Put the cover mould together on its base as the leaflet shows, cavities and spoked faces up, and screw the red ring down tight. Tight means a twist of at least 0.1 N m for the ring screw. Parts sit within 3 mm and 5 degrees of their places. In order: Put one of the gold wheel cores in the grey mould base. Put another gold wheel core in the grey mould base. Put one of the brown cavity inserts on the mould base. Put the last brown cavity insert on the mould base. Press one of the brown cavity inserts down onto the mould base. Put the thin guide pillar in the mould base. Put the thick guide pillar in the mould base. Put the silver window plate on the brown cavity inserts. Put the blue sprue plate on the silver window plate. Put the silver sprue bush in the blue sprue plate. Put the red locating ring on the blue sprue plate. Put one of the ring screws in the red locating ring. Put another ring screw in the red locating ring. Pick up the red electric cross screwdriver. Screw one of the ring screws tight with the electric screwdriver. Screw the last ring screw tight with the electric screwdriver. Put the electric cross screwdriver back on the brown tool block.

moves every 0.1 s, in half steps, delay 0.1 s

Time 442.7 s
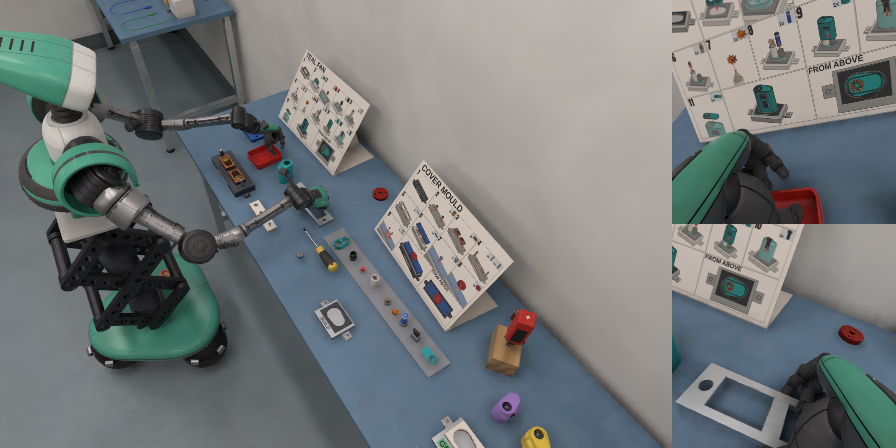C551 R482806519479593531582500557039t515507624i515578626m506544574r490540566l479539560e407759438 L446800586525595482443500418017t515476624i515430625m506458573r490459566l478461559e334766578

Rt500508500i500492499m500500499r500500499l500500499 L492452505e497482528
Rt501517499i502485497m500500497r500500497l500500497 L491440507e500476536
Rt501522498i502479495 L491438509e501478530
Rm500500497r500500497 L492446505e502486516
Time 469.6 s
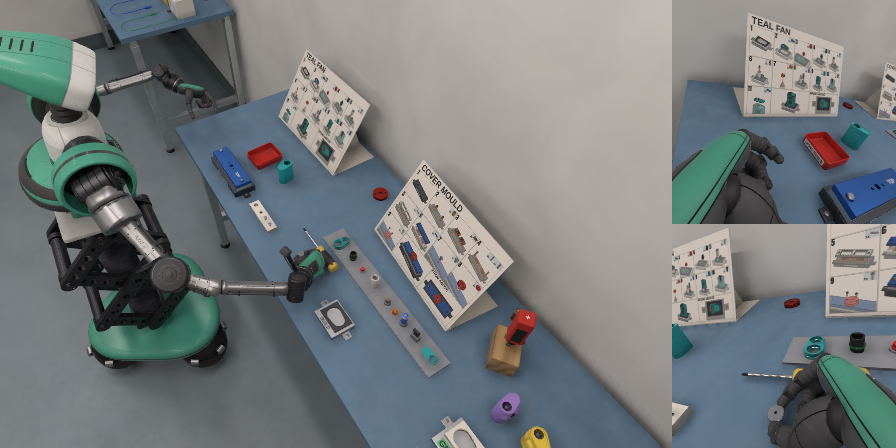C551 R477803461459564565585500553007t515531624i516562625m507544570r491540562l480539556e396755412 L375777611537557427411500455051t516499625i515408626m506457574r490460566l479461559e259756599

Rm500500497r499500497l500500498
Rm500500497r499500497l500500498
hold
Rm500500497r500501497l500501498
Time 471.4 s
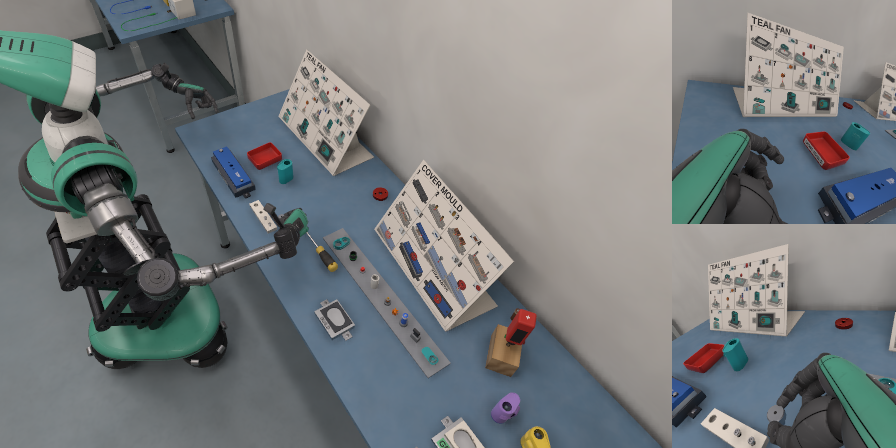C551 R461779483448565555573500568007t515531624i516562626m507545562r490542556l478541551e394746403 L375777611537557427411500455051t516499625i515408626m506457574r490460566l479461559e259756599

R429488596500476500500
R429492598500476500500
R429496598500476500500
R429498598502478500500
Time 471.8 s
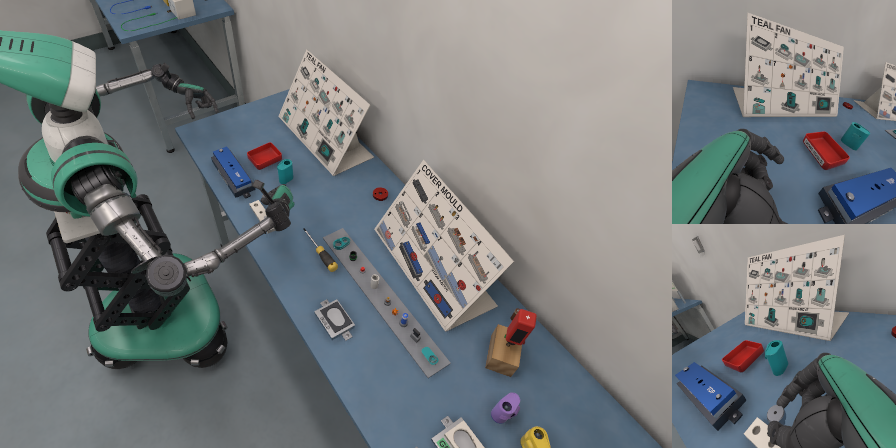C551 R447777503439565546561501579007t515531624i516562626m507545562r490542556l478541551e396749407 L375777611537557427411500455051t516499625i515408626m506457574r490460566l479461559e259756599

R429498596502478500500
R429498596500478500500
R429498598500476498500
R429502598500478498500
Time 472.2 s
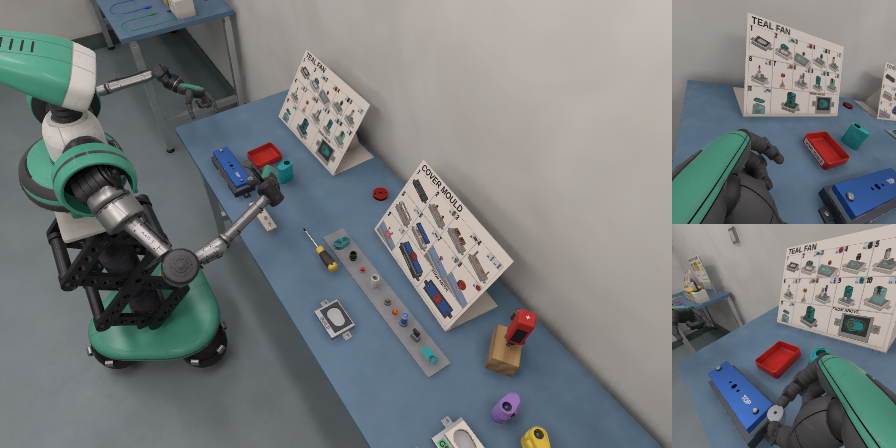C551 R431777525432565534545501589007t515531624i516562626m507545562r490542556l478541551e402757422 L375777611537557427411500455051t516499625i515408626m506457574r490460566l479461559e259756599

R429508596500478500500
R431514593500478500500e514520577
R436518587500480500500
R442522580502482498500
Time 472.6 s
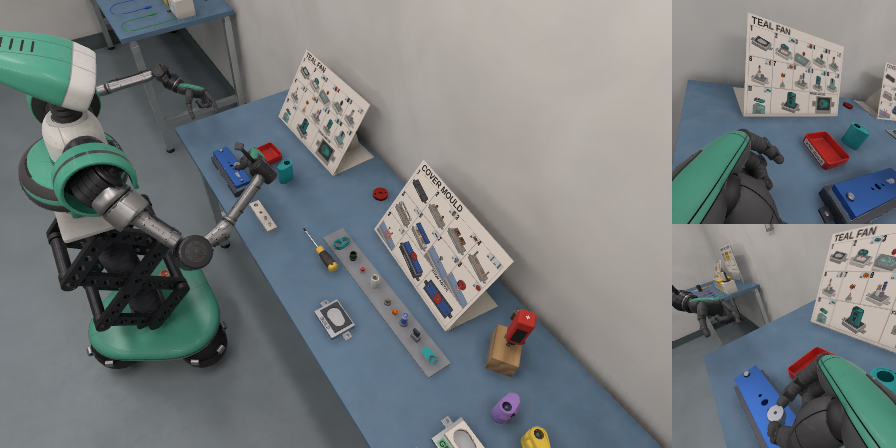C551 R418779542427564524532501595007t515531624i516562626m507545562r490542556l478541551e404761434 L375777611537557427411500455051t516499625i515408626m506457574r490460566l479461559e259756599

R450526565502486498500
R461528552500488500500
R477528532500492500500
R488528517
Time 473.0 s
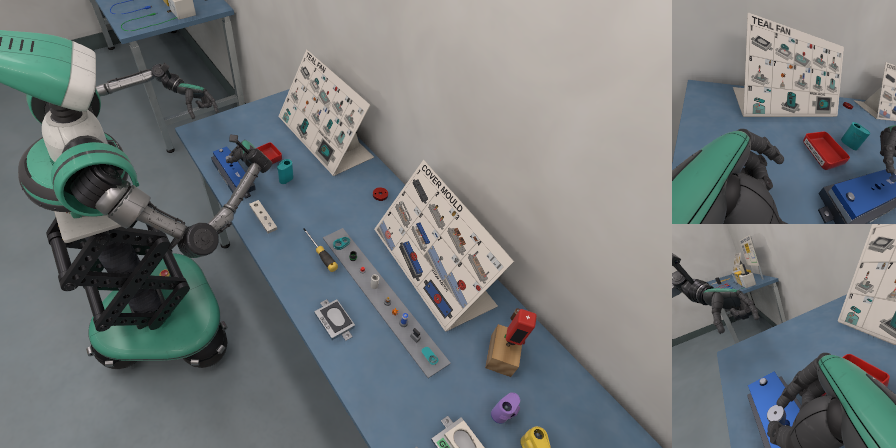C551 R409785554425564517523501597007t515531624i516562626m507545562r490542556l478541551e404764447 L375777611537557427411500455051t516499625i515408626m506457574r490460566l479461559e259756599

R495520507
Rt503514496r499501500
hold
hold
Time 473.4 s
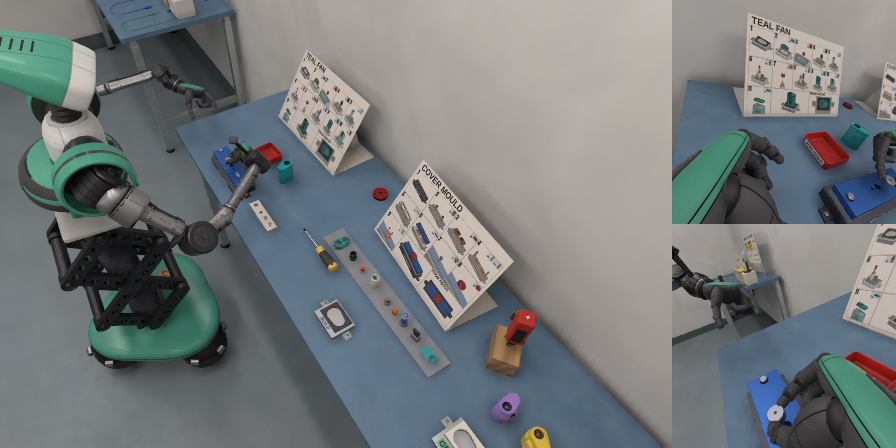C551 R408788556425564516522501598007t516531624i516562626m507545562r490542556l478542551e403765450 L375777611537557427411500455051t516499625i515408626m506457574r490460566l479461559e259756599

hold
hold
R502498498
hold
hold
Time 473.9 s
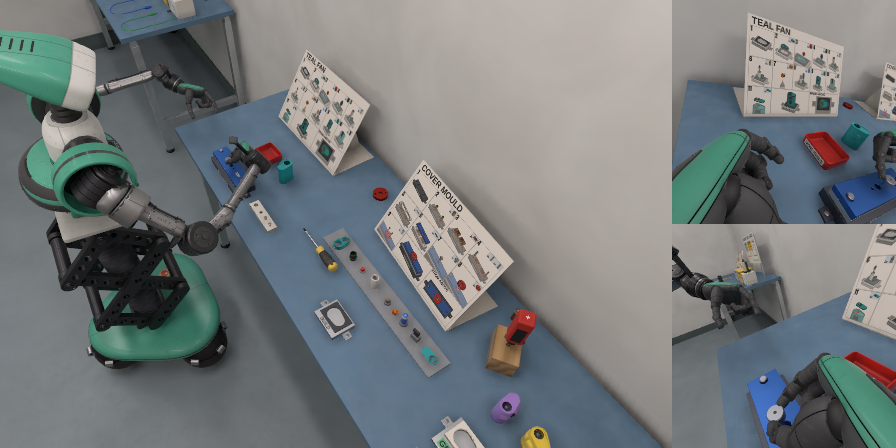C551 R408788556425565516522501598007t516531624i516562626m507545562r489543556l478542551e404765450 L375777611537557427411500455051t516499625i515408626m506457574r490460566l479461559e259756599

R500498500
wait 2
R500500500504500502500
R502502500506500503500
R504504500508500503500
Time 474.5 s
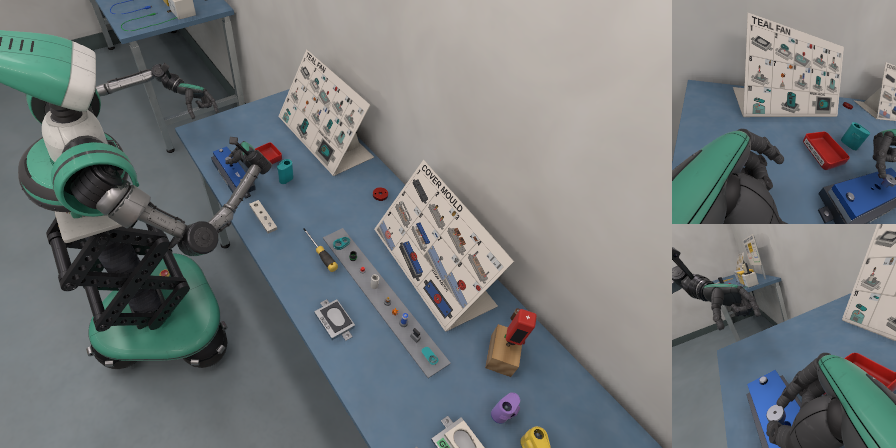C551 R409788556425563518522498598007t516531624i516562626m507545562r489543556l478542551e403766450 L375777611537557427411500455051t516499625i515408626m506457574r490460566l479461559e259756599

R504504502508500503500
R502504502510500503500
R502506500510500503500
R502508500508500503500
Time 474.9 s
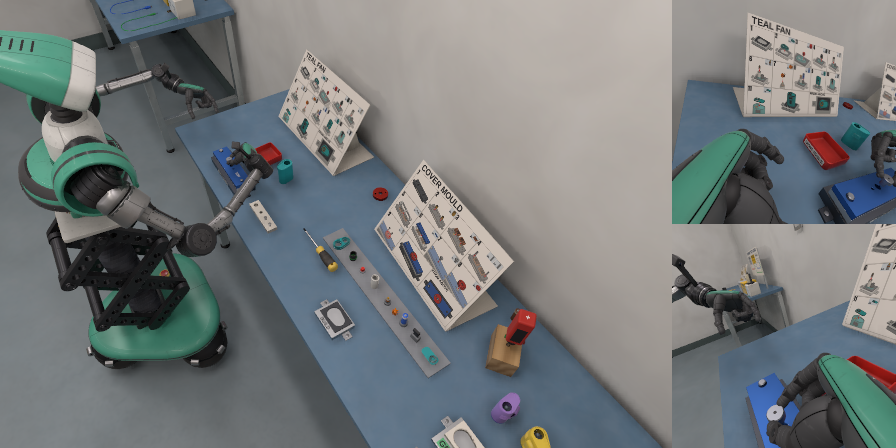C551 R409789556424561522522492597007t516531624i516562626m507545562r489543556l478542551e401767450 L375777611537557427411500455051t516499625i515408626m506457574r490460566l479461559e259756599

R502510500506500503500
hold
hold
hold
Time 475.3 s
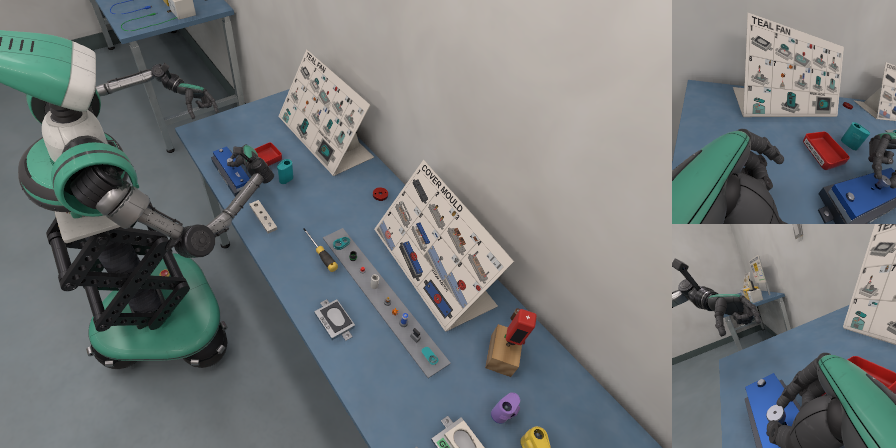C551 R409791556423559524522490597007t516531624i516562626m507545562r489543556l478542551e400768450 L375777611537557427411500455051t516499625i515408626m506457574r490460566l479461559e259756599

R500500500
R502502502496500500500
R502506502492500501500
hold
R500504500
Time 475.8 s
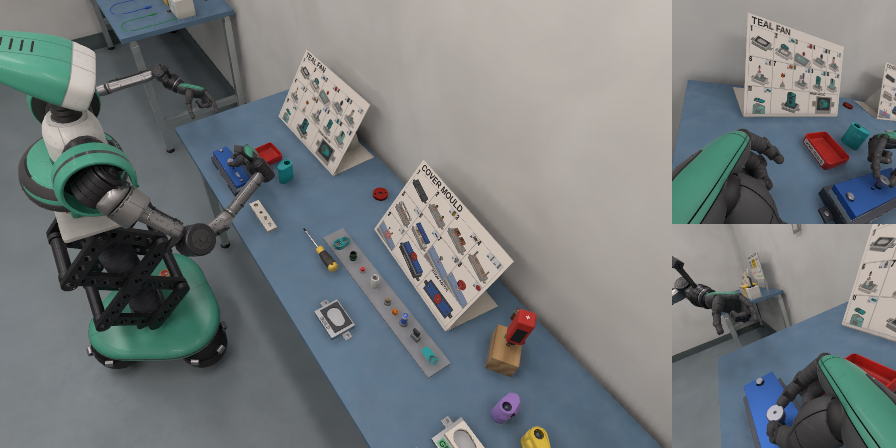C551 R410791556423559522522493597007t516531624i516562626m507545562r489543556l478542551e401768451 L375777611537557427411500455051t516499625i515408626m506457574r490460566l479461559e259756599

R500504500
hold
R498504500
hold
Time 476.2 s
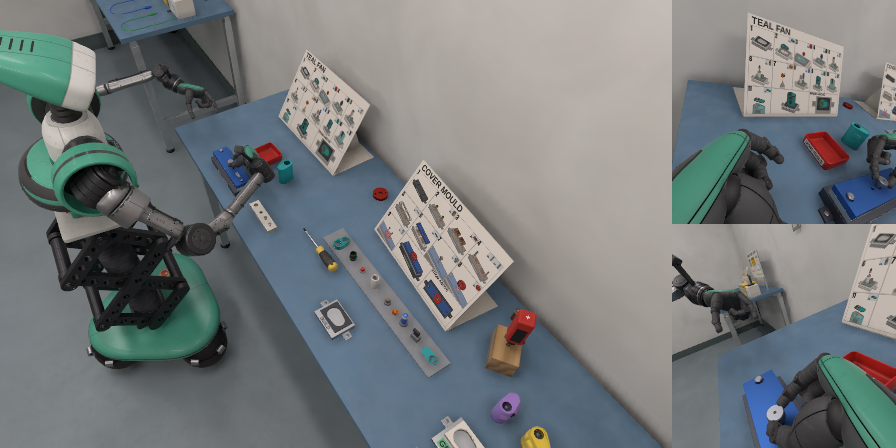C551 R410792556423559522522493597007t516531624i516562625m507545562r489543556l478542551e401768451 L375777611537557427411500455051t516499625i515408626m506457574r490460566l479461559e259756599

R500504500t500514496
R500504500
R500504500
R500506500
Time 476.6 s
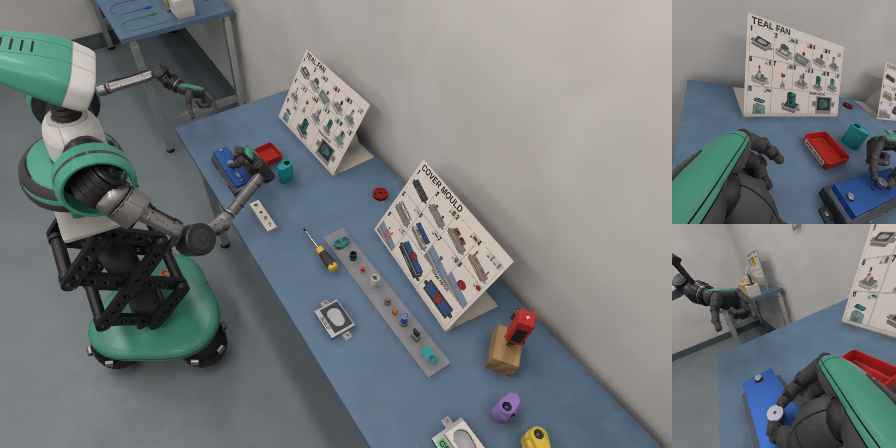C551 R410793556423559522522493597007t516531624i516562625m507545562r489543556l478542551e401768451 L375777611537557427411500455051t516499625i515408626m506457574r490460566l479461559e259756599

R500506500
R500506500
R500506500
R500506500
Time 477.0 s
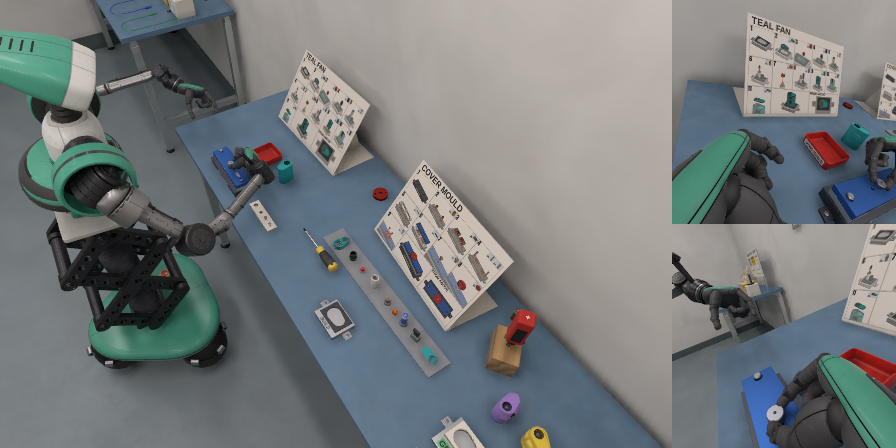C551 R410794556423559522522493597007t517531624i516562625m507545562r489543556l478542551e400768451 L375777611537557427411500455051t516499625i515408626m506457574r490460566l479461559e259756599

R500500500
hold
hold
hold
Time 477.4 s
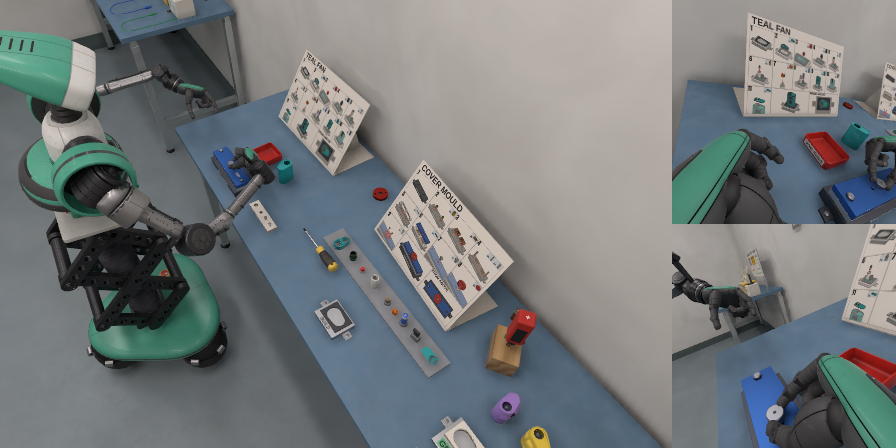C551 R410794556423559522522493597007t517531624i516562626m507545562r489543556l478542551e400768451 L375777611537557427411500455051t516499625i515408626m506457574r490460566l479461559e259756599

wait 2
Rt499513496
R498500500t500506498i501494498
Rt500499500i500501500
hold
Rt500498500i500501500
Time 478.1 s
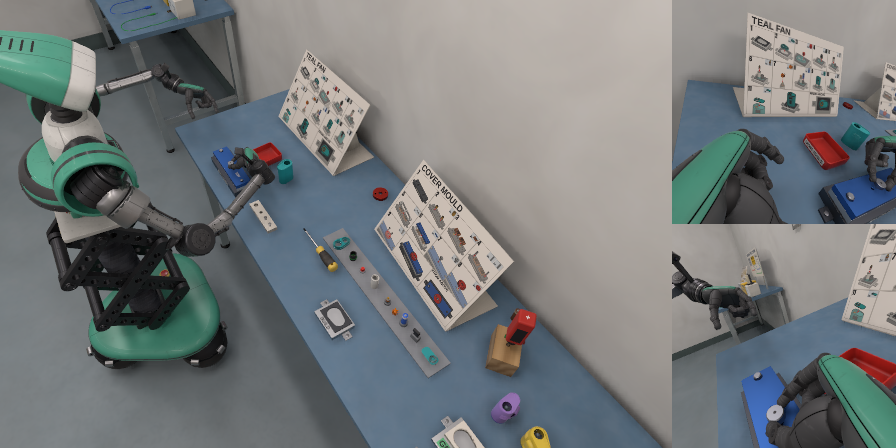C551 R410794556423560522522493597009t517530624i516564626m507545562r489543556l478542551e400768451 L375777611537557427411500455051t516499625i515408626m506457574r490460566l479461559e259756599

Rt500498500i500502500
Rt500497500i500503500
Rt499490500i500509500m500500502r500499504l501498502
Rt498488500m500498507l501498505
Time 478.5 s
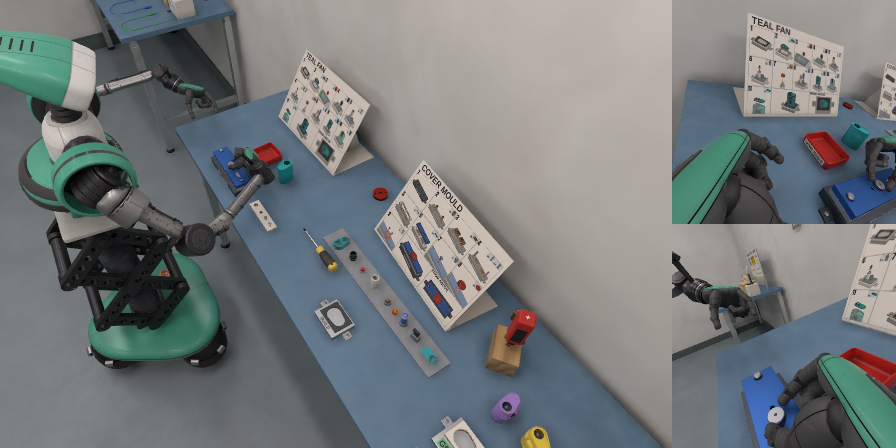C551 R410794556423560522522493597015t517526624i515568626m507545563r489542557l478541551e400768451 L375777611537557427411500455051t516499625i515408626m506457574r490460566l479461559e259756599

Rt497489500m500499508r501497504l500499504
Rt496492500m499499507r500499505l500499503
R500500500m499500505r500499505l500500502
Rt496496500r500501503
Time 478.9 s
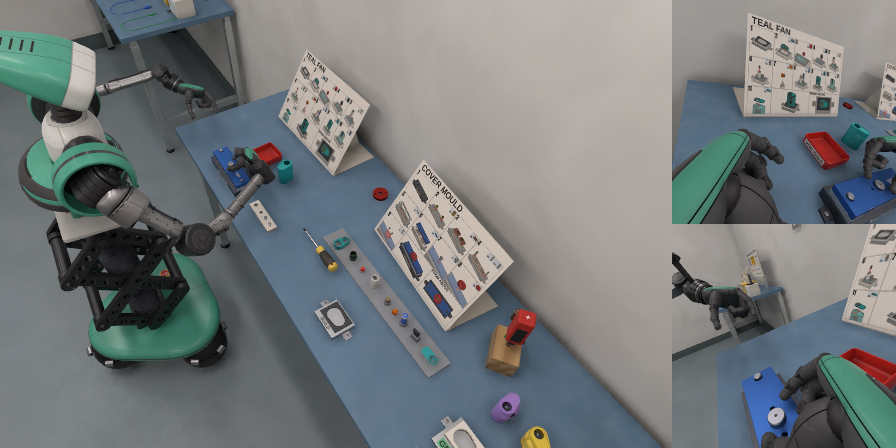C551 R410794556423559522522493597026t517517624i516573626m506543572r490540564l478539556e400768451 L374777611537557427411500455051t516499625i515408626m506457574r490460566l479461559e259756599

Rt496497500m500500502r500500502l501500502
Rt496498500
Rt495499500i499500500r500500501l500500502
Rl500500502
Rt495500500
hold
Rt495501500
hold
Rt495502500
R500500500
Rt494502500
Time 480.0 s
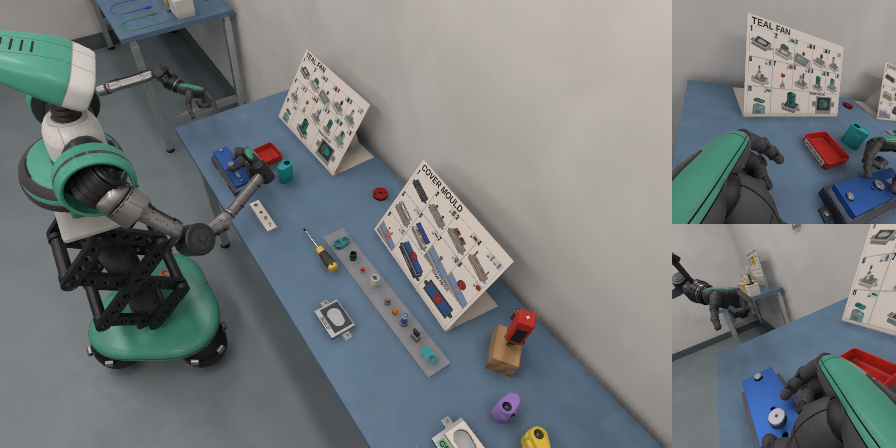C551 R410794556422559522522494597025t516518625i515574626m506543574r490540566l479539560e400768451 L374777611537557427411500455051t516499625i515408626m506457574r490460566l479461559e259756599

R504498500
R512488497t495502499
R523474492t496499499i500503500
R535452486t500492500i500508500
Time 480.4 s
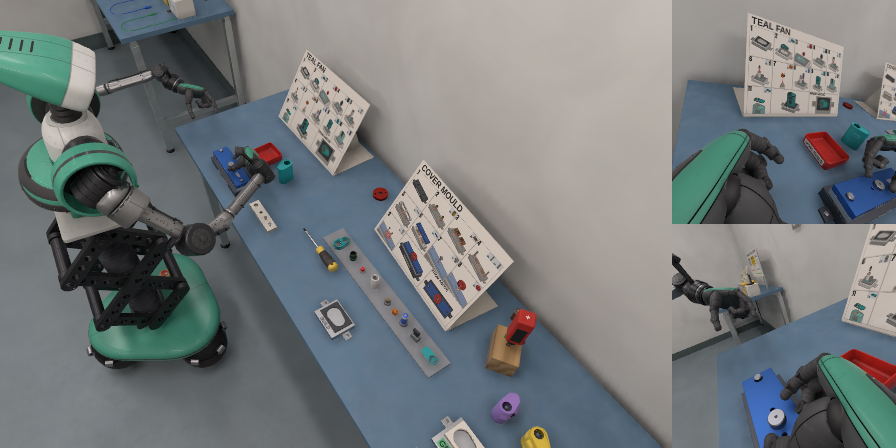C551 R411792556423559522522494597023t511520624i515574626m506543574r490540566l479539560e401767451 L374777611537557427411500455051t516499625i515408626m506457574r490460566l479461559e259756599

R542434480500504498500t503486500i500513500
R547422463500514498500t504483500i500516499
R547420447500522498500t503486500i500514500
R552426433498528498500
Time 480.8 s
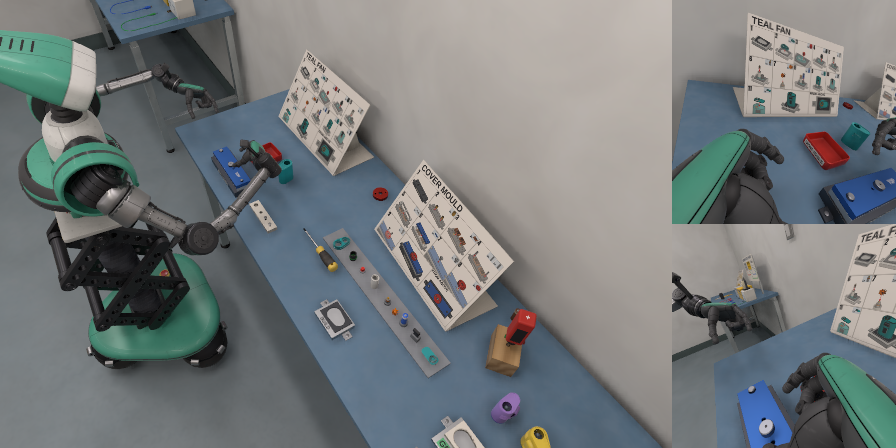C551 R420779550425560526528493596047t514504624i515589625m506543574r490540566l479539560e405763444 L375777611537557427411500455051t516499625i515408626m506457574r490460566l479461559e259756599

R555436426498532498500
R558458422498536500500
R560476420498536500500e487468409
R562492419498536498500
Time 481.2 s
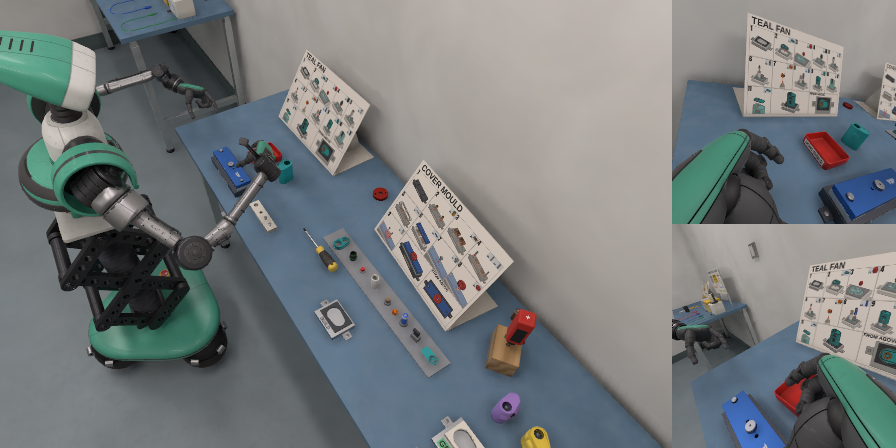C551 R431767536434562542550494587056t515498624i515595626m506543574r490540566l479539560e403757426 L375777611537557427411500455051t516499625i515408626m506457574r490460566l479461559e259756599

R564498417496538498500
R562502417496538500500
R562502417496538500500
R562506419498536500500
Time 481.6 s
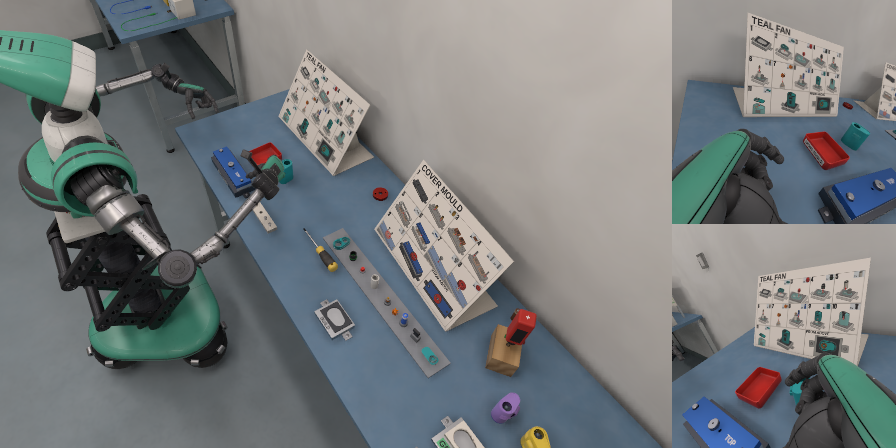C551 R443767521446564555568495573056t515498624i515595626m506543574r490540566l479539560e399752414 L375777611537557427411500455051t516499625i515408626m506457574r490460566l479461559e259756599

R560510422496536498500
R557518426496534498500
R550522435496532500500
R543526445498526500500e483470472
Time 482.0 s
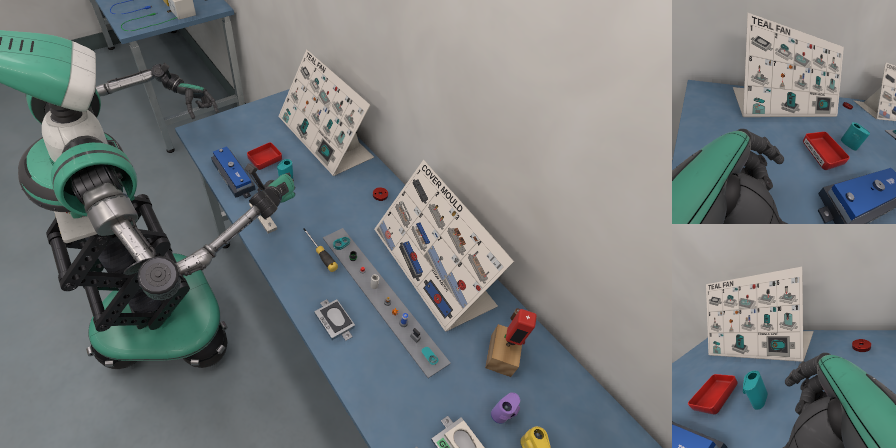C551 R455768506462566565584496554056t515498624i515595626m506543574r490540566l479539560e394744402 L375777611537557427411500455051t516499625i515408626m506457574r490460566l479461559e259756599

R536524454498522500500
R526520463498516500500
R518516474498512500500
R511510487
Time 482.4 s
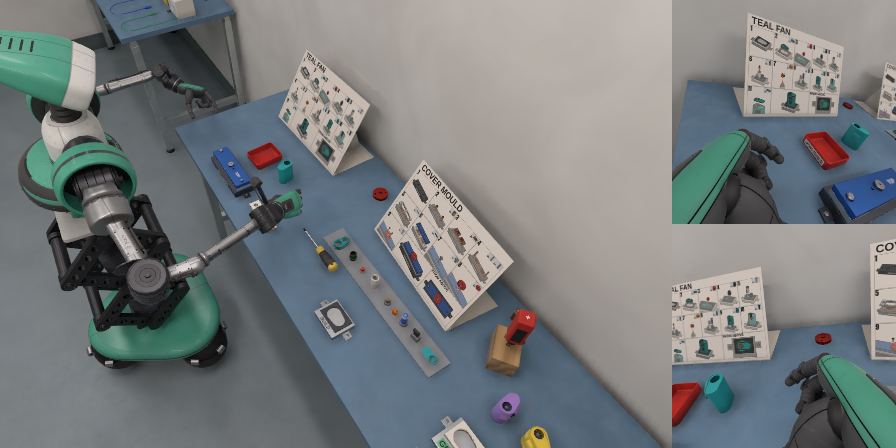C551 R463773495473567569592496539056t515498624i515595626m506543574r490540566l479539560e390739397 L375777611537557427411500455051t516499625i515408626m506457574r490460566l479461559e259756599

hold
hold
hold
B501500500
B506498500
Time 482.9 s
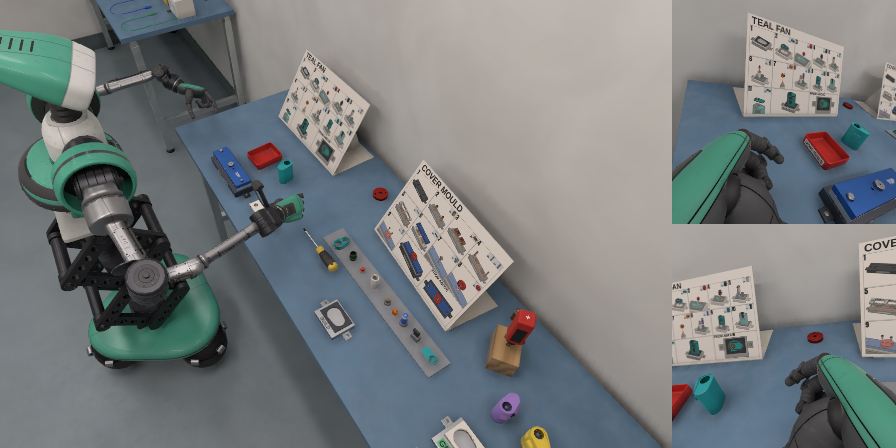C551 R464774494474567570593496538056t515498624i515595626m506543574r490540566l479539560e390739397 L375777611537557427411500455051t516499625i515408626m506457574r490460566l479461559e259756599

B514494500
B524490501
B531488501
B537486501
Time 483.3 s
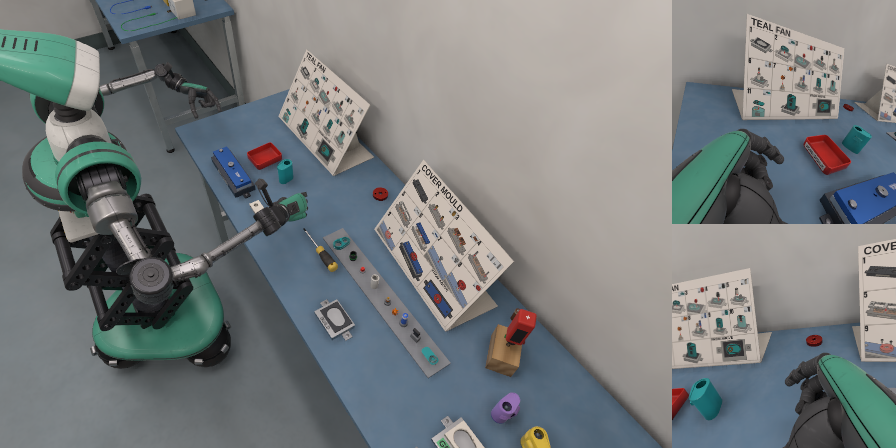C551 R471774496475567570593496538056t515498624i515595626m506543574r490540566l479539560e399739398 L381777612537557427411500455051t516499625i515408626m506457574r490460566l479461559e268756600

B539485501
B538485502
B533486501
B527489501
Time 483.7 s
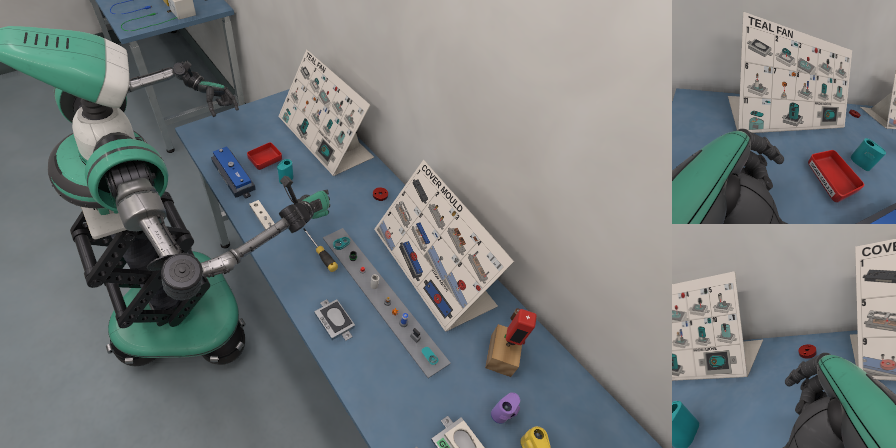C551 R488774500474567569592497538056t515498624i515595626m506543574r490540566l479539560e415739402 L397777616537557427411500455051t516499625i515408626m506457574r490460566l479461559e283756603

B519492500
B510496500
hold
hold
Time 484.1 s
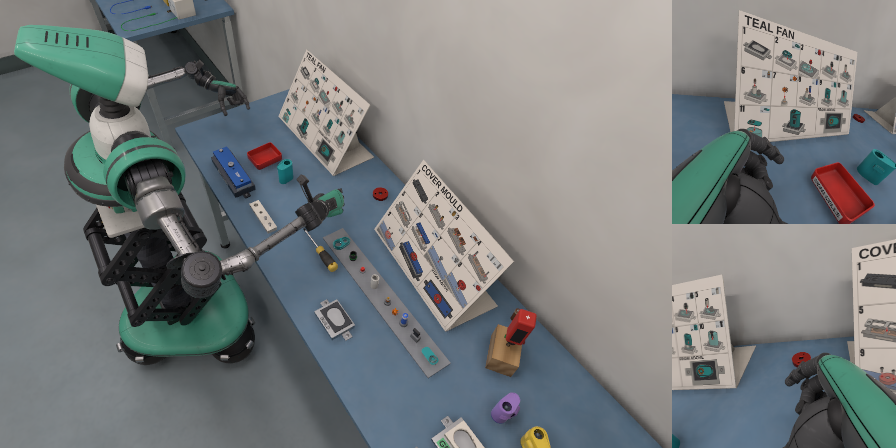C551 R495775501474567569592497538056t515498624i515595626m506543574r490540566l479539560e421739403 L405777617537557427411500455051t516499625i515408626m506457574r490460566l479461559e289756604

hold
hold
hold
R515500509
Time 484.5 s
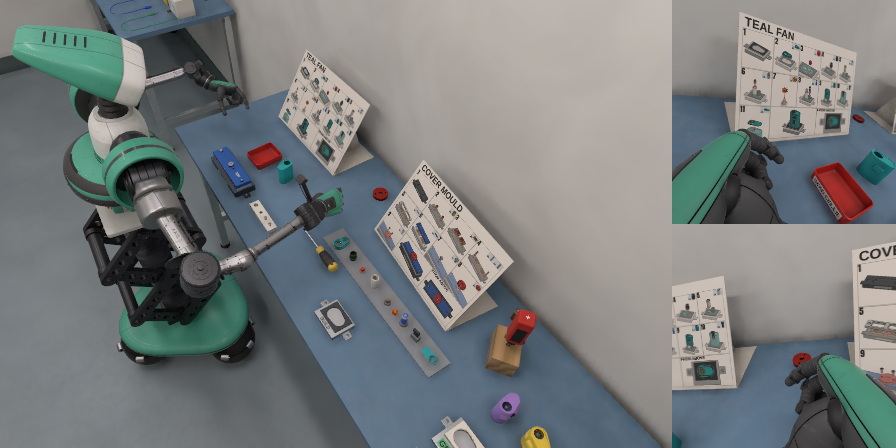C551 R494774501474567569592496538056t515498624i515595626m506543574r490540566l479539560e421739403 L404777617537557427411500455051t516499625i515408626m506457574r490460566l479461559e289756604

R528498519500504500500
R547498531498512500500
R560500538496522500500
R567498544496530500500
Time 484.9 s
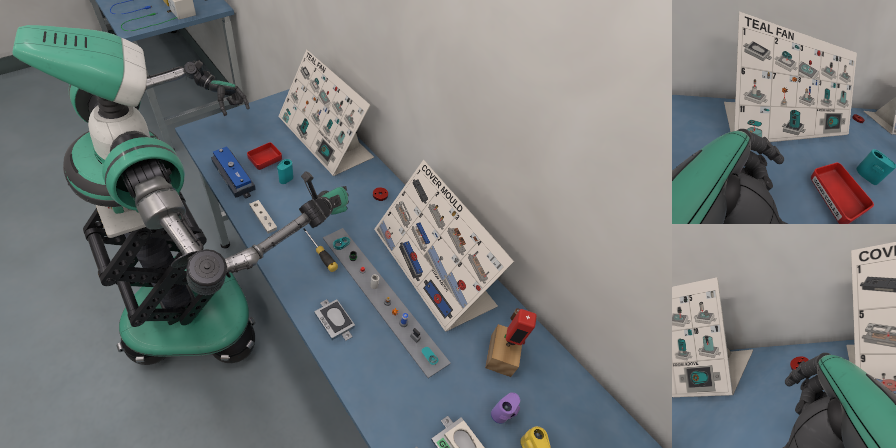C551 R500774504476567570594497535056t515498624i515595626m506543574r490540566l479539560e424741407 L404777616537557427411500455051t516499625i515408626m506457574r490460566l479461559e289756604

R564498542496536500500
R554496535496538498500
R541498524496540498500
R525498514496540500500
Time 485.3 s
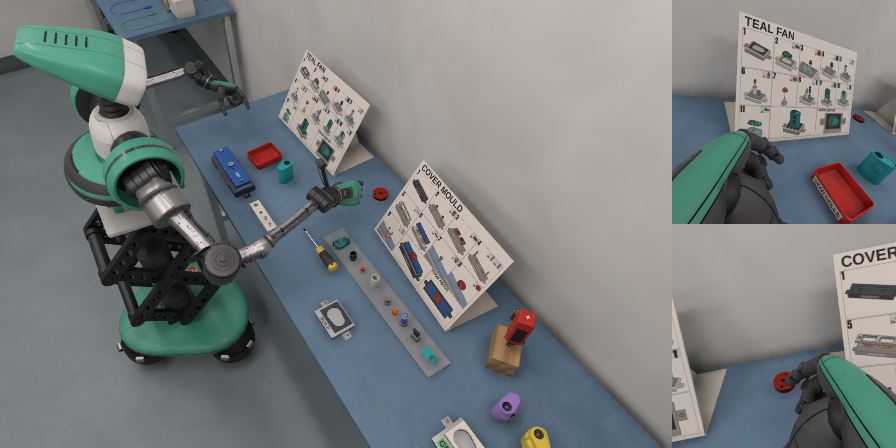C551 R514774512494569572599498510056t515499624i515595626m506543574r490540566l479539560e431747417 L404777617537557427411500455051t516499625i515408626m506457574r490460566l479461559e289756604

R517504506496540500500
R521512510496540500500
R530526519496538502500
R543536530496538502500
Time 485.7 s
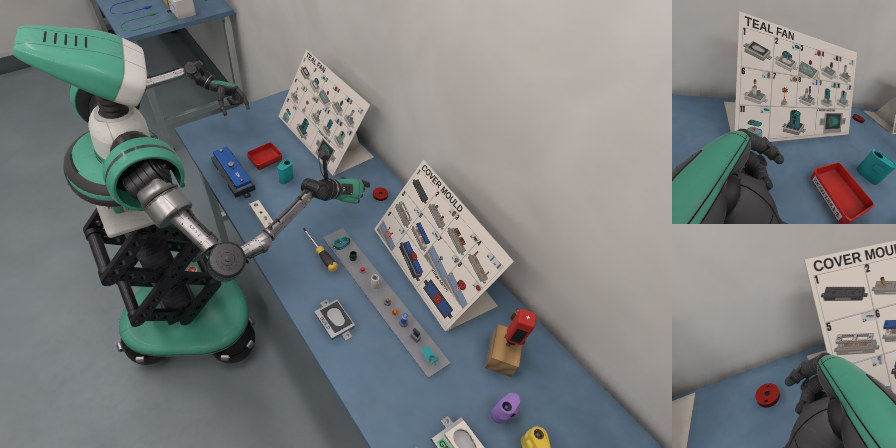C551 R518776513510571569599499487056t515499624i515595626m506543574r490540566l479539560e431752421 L404777616537557427411500455051t516499625i515408626m506457574r490460566l479461559e289756604

R550546535496538502500
R552550539496536500500
R552548537498532500500
R546544534498526502500
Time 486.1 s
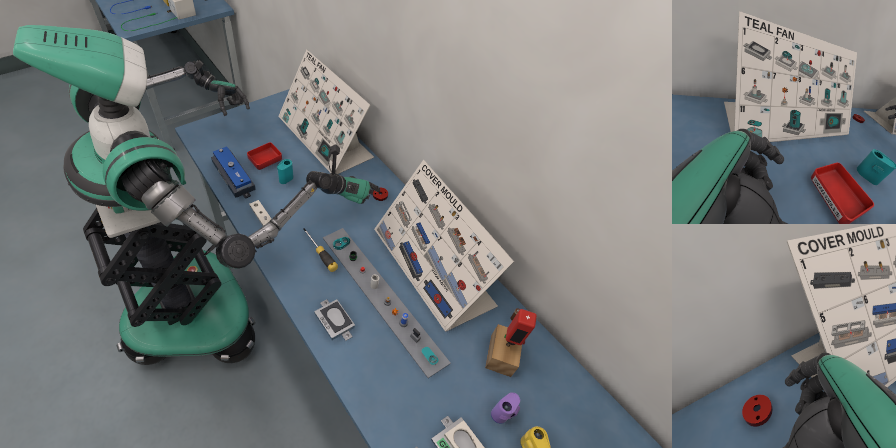C551 R529784519526573563593500463056t515499624i515595626m506543574r490540566l479539560e434760438 L404777617537557427411500455051t516499625i515408626m506457574r490460566l479461559e289756604

R539538528498522502500
R528530523498518500500
R520522518498514500500
R511514509498508500500
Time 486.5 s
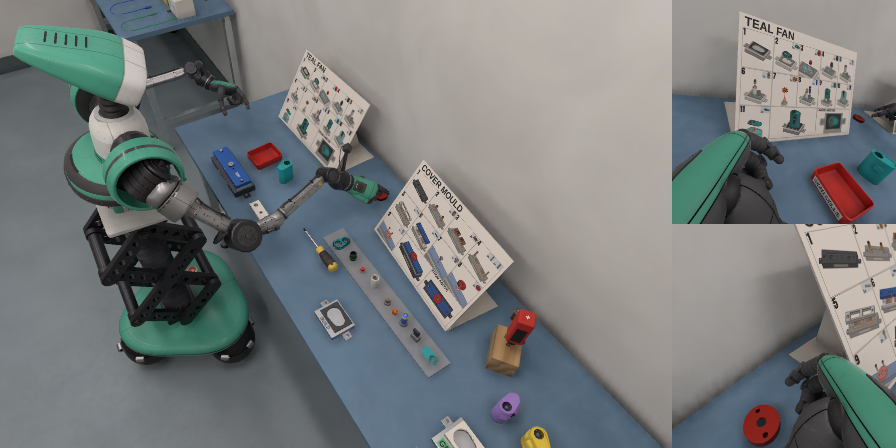C551 R537792525534574558586501449056t515499624i515595626m506543574r490540566l479539560e436763453 L404777617537557427411500455051t516499625i515408626m506457574r490460566l479461559e289756604

hold
hold
hold
hold
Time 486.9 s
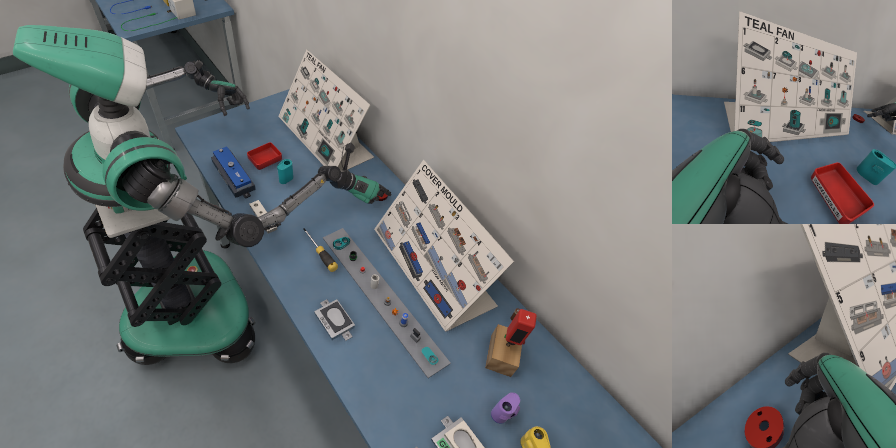C551 R539794526536575556584500446056t515499624i515595626m506543574r490540566l479539560e436762457 L404777617537557427411500455051t516499625i515408626m506457574r490460566l479461559e289756604

R505512506
R511526511e504496516
R514540515500502500500e505494526
R516542517
R514538519
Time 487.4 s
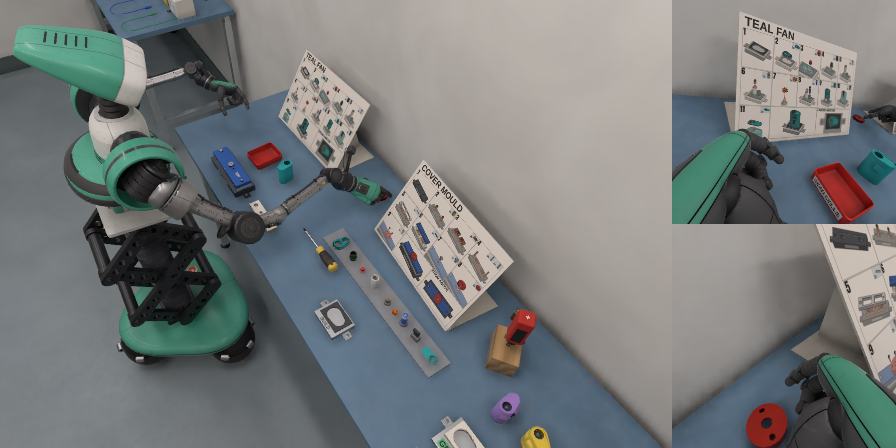C551 R541800528536575556584500445056t515499624i515595626m506543574r490540566l479539560e437762462 L404777617537557427411500455051t516499625i515408626m506457574r490460566l479461559e289756604

R514532517t500502500i500499500
R509522513t500505500i500497500
R507514509
R504506504t500504500i500497500
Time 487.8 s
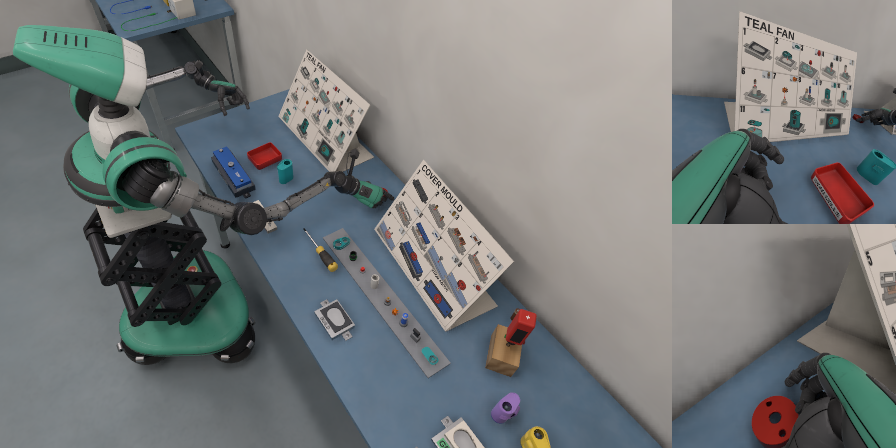C551 R543806531536574556584500445051t515502625i515593626m506543574r490540566l479539560e437760468 L404777617537557427411500455051t516499625i515408626m506457574r490460566l479461559e289756604

R500502502t500504500i500497500
Rt500504500
Rt500504500i500497500
Rt500504500
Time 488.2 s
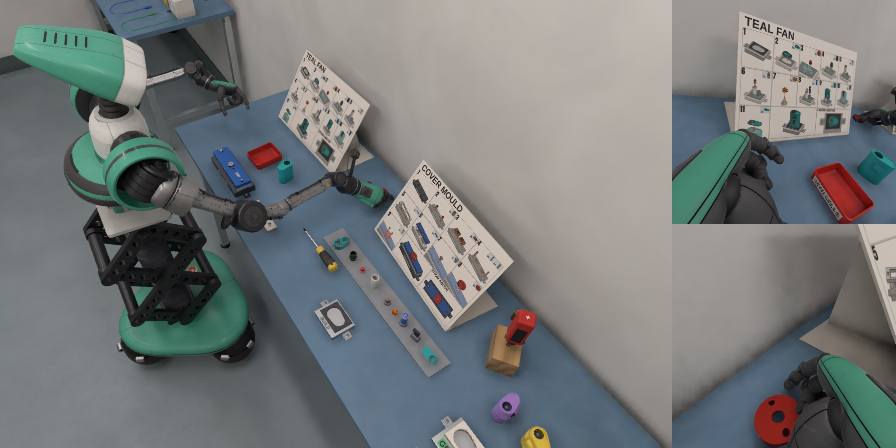C551 R543807531537575556583500445043t515508624i515589626m506543574r490540566l479539560e437760468 L404777617537557427411500455051t516499625i515408626m506457574r490460566l479461559e289756604

Rt500504500i500497500
Rt500504500
Rt500504500i500498500
Rt500498500i500497500
hold
Ri500497500
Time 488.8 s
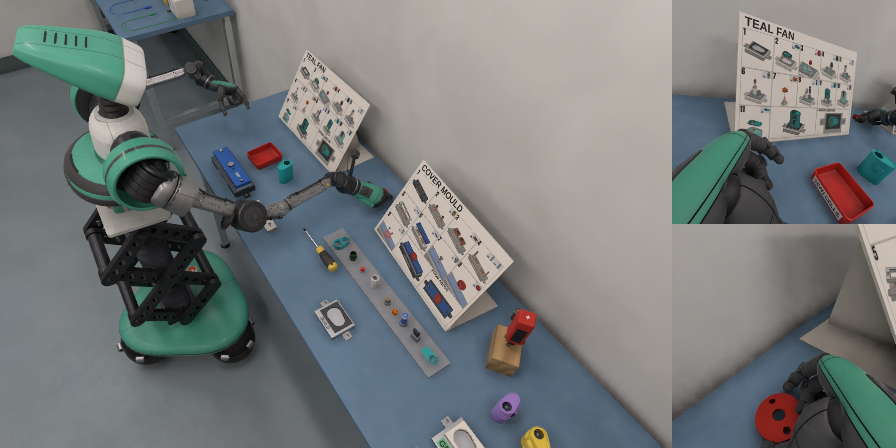C551 R543807531537575556584500445039t515510625i515585626m506543574r490540566l479539560e437760468 L404777617537557427411500455051t516499625i515408626m506457574r490460566l479461559e289756604

Rt500499500i500497500
Ri500497500
Ri500497500
Ri500496500
Ri500495500
Ri500499500
Rt500505500i500496499l500500499
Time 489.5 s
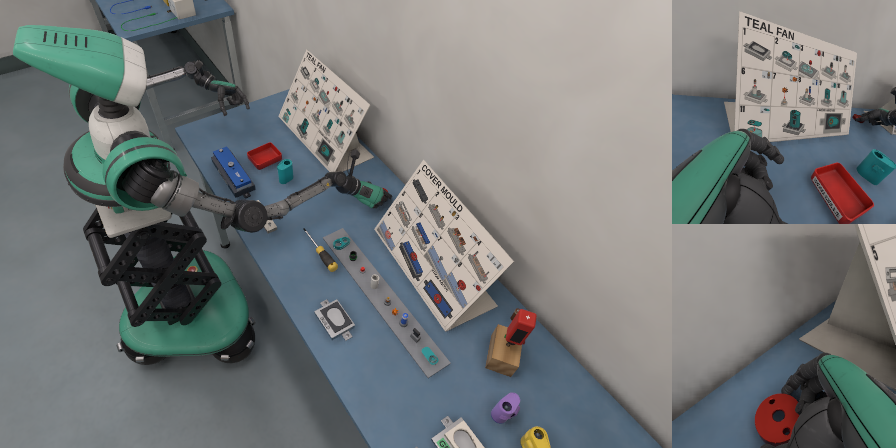C551 R543807531537575556583500445037t515508625i515578626m506543574r490540566l479539560e437760468 L404777617537557427411500455051t516499625i515408626m506457574r490460566l479461559e289756604

Rt501512499i501490498m500500498r500500498l500500498
Rt501521498i502481497m500500497r500500497l501500497
R500492500t501521497i502480496m500500497r500500497
R498476500t501522497i502479496m500500497r500500497l501501497
